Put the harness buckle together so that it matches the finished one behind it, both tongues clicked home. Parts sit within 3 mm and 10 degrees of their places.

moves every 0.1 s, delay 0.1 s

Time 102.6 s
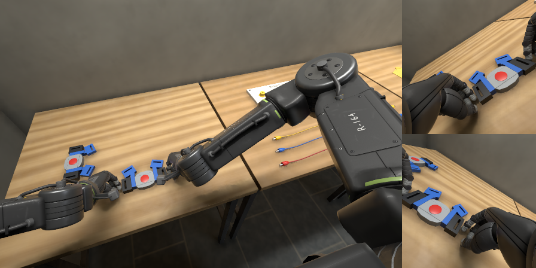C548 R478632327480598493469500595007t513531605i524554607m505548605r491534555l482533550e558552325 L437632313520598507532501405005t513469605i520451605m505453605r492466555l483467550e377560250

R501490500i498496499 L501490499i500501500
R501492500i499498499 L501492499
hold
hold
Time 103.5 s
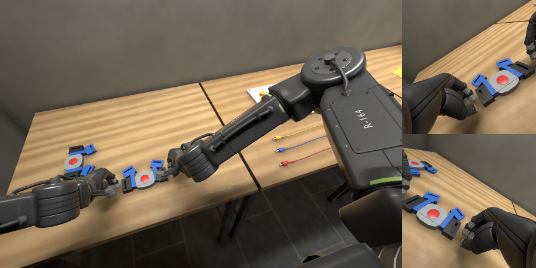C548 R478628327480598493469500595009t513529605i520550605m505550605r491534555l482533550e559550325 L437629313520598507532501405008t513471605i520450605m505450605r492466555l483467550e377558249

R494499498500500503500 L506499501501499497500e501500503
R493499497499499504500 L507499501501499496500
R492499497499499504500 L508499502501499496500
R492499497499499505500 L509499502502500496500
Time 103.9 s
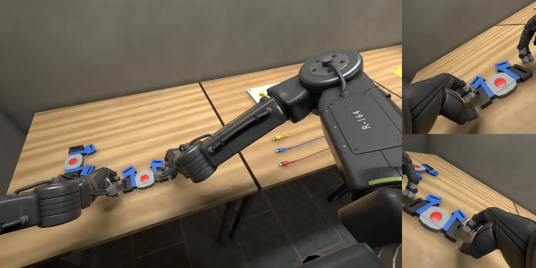C548 R476628326477597492468500595019t513524605i520556605m505556605r491534555l482533550e559551325 L439629314523597508533500405019t513477605i520444606m505445605r492466555l483467550e377559250

R491499497499500505500 L510499502502500496500
R491500496499500505500e496503501 L509499502502500496500
R491500496499500504500 L509500502501500496500
R491502496 L508501502
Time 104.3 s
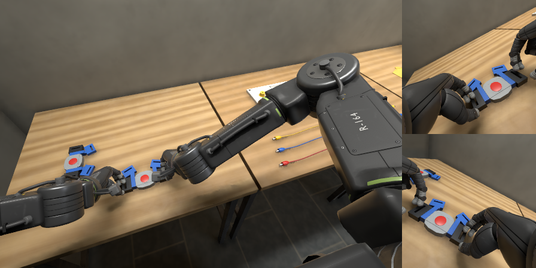C548 R473628326472596491468499595019t513523605i520556605m505556605r491534555l482533550e558552325 L442628315527596510533501406020t513477605i520444606m505445605r492466555l483467550e377560250

R492502497 L508502502
R494503497500500501500 L507502501
R495502497 L506502501
hold
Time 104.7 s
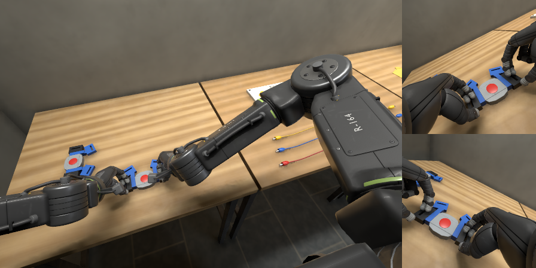C548 R470629325471595491468499595019t513523605i520556605m505556605r491534555l482533550e556553325 L444629315529595510533500406020t513477605i520444606m505445605r492466555l483467550e378561252

L502501500
R500500499
hold
hold
L501501499
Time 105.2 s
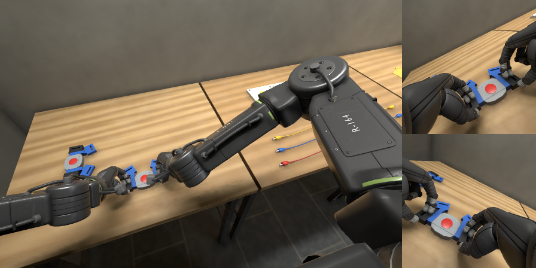C548 R470629324471595491468499595019t513523605i520556605m505556605r491534555l482533550e555554325 L445630316529595510533500406020t513477605i520444606m505445605r492466555l483467550e379561253

R501501499 L501502500
L501503500
R500502499 L500503500
L501503499
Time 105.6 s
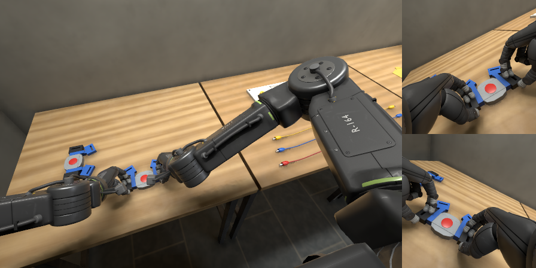C548 R470630324471595491468499595019t513523605i520556605m505556605r491534555l482533550e555554325 L445630316529595510533500406019t513477605i520444606m505445605r492466555l483467550e379562253

R500501500
R501501500 Lm500498501
L501502499500500499500
Rm501500500 L500502498
R502501500
Lm500498502
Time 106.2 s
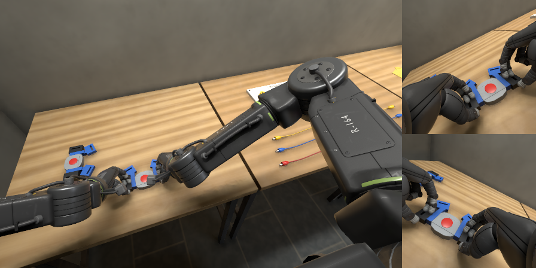C548 R470630325471595491468499595019t513523605i520556605m505555605r491534555l482533550e555555326 L445630316529595511533501406019t513477605i520444606m505445604r492466555l483467550e379562253

R503501500m500501501 L499502498
hold
Rm499501501 L498502498
R503501500 Lm499498502
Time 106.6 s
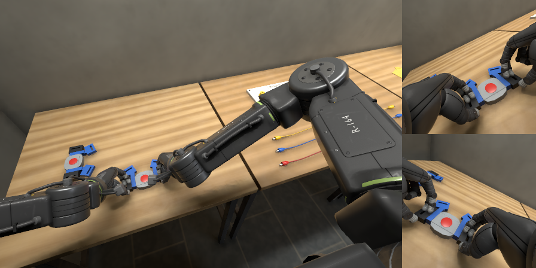C548 R470630325470595491468499595019t513523605i520556605m506556605r491534555l482533550e555555326 L445630316530595511533501405020t513477605i520444606m506445605r492466555l483467550e378562252

hold
hold
R503501501m498500500
Lm498498501
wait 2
R502501501
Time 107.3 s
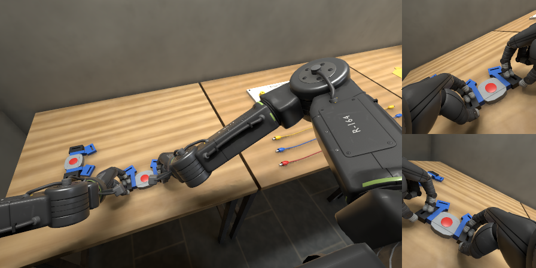C548 R470630325470595491467499594020t513523605i520556605m506556605r491534555l482533550e556555326 L445630316530595511532501405020t513477605i520444606m506444605r492466555l483467550e378562252

R501501500m498499500 L500502500
R500500500 L501502500m498498501
R500500500m498499500 L501501500e502497505
R500498500 L501500500
R500496500 L500498499
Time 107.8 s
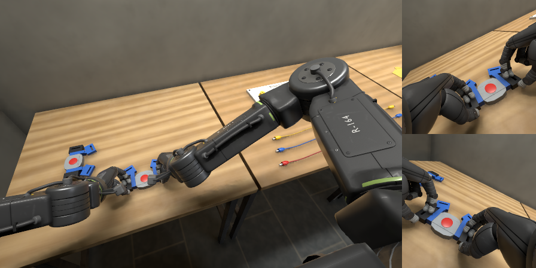C548 R470630325470595491467499595019t513523605i520556605m505556605r491534555l482533550e555555326 L445630316530595511532501405020t513477605i520444606m505445605r492466555l483467550e378562253

R501492500 L500494499
R501489499 L500491500
R502486499 L500486500m500499500
R502483499m501500500e504486500 L500482499m501501499
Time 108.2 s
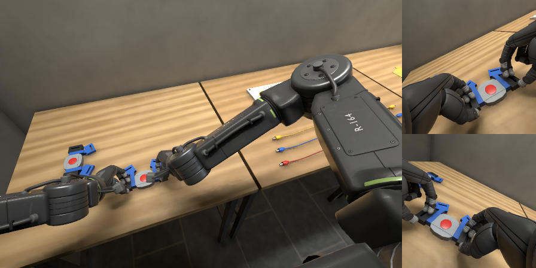C548 R470627324471595491468499595019t513523605i520556605m504555605r491534555l482533550e556553325 L445628316530595511533500406021t513477605i520444606m504443606r492466555l483467550e378560252

R503481501 L500479498
R503480501 L499479498
R503486500 L499485498m501501500
L499491499
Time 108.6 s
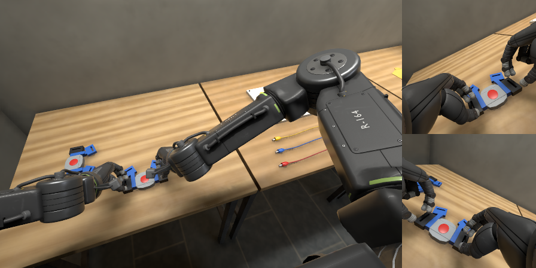C548 R471623325471595491468499595019t513523605i520556605m505555605r491534555l482533550e557551325 L444624315530595511533500406020t513477605i520444606m505444605r492466555l483467550e378558252

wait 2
R501499499 L501499499
hold
Rt500497500i500502500m501503500 L501499499t500502500i500498500m500498500
R503497501t500492500i500508500m501508500 L500497500500500501500t500508500i500492500m500492500
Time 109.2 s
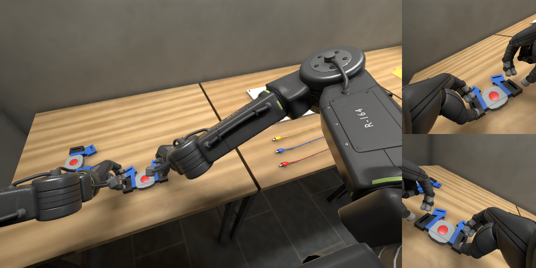C548 R471622325471595491468499595019t513523605i520556605m505555605r491534555l482533550e558549325 L444622315530595511533500406020t513477605i520444606m506444605r492466555l483467550e377557251

R506494503t500487500i500513500m500513500 L498494501t500513500i500487500m500487500
R510489505500500499500t500484500i500516500m500516500 L497490503t500516500i500484500m500484500
R513486506t500482500i500517500m500517500 L497487504500500502500t500518500i500483500m500483500
R516482507500501498500t500482500i500517500m500518500 L496484505499501502500t500518500i500483500m500483500
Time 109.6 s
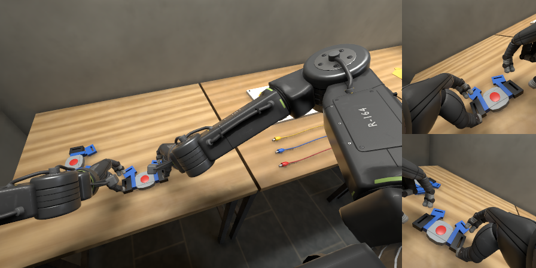C548 R472620326471595491468499595045t512511605i520569605m505568606r491534555l482533550e560548325 L444621316529595510533500406045t512489605i520431606m506432606r492466555l483467550e377556251

R518481508500501498500t500484498i500512499m500516499 L495481506499501503500t500516498i500488499m500484499
R520478510501501497500i500508498m500510499 L494479507i500491498
R521478511501501497500e520479492 L493478507499501503500i500496499m500495500
R522476513501501497500 L493476508499501503500e499483499
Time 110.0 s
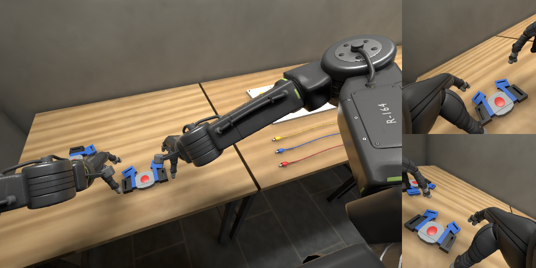C548 R477615329473596491469500595080t512491604i520586605m506588605r491534555l482533550e565543323 L442616318527596509532500405081t512509604i520415606m506412605r492466555l483467550e377552250

R522476514501501497500 L492476508499501503500
R522475514501501497500i500501500 L493475508499501503500
R523477513501501497500 L493476507499501503500
R523478513501501497500 L493477507499501503500
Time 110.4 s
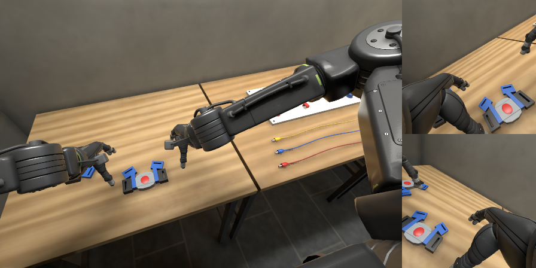C548 R485608334476597492469500595080t512489603i520589604m506590605r491534555l482533550e573537322 L440609322524597508532500405081t512511603i520411604m506410606r492466555l483467550e379548250

R522478512 L493478507
R519480511500501498500 L494480506500501502500
R516481509500501498500 L495482505500501502500
R513485507500501498500 L496485504
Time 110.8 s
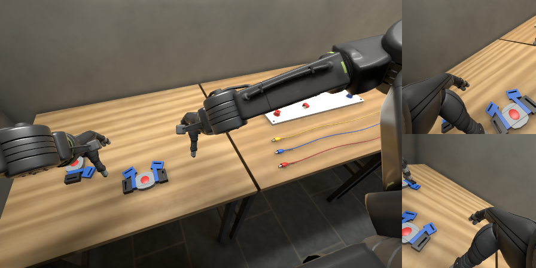C548 R492601338478597493470500595080t512489603i520590604m506590605r491534555l482533550e580533319 L438602324522597507531500405081t512511603i520411604m506410606r492466555l483467550e379544250

R510488505 L496487503499501502500
R507492503 Le502492501
hold
L500498500500500500500
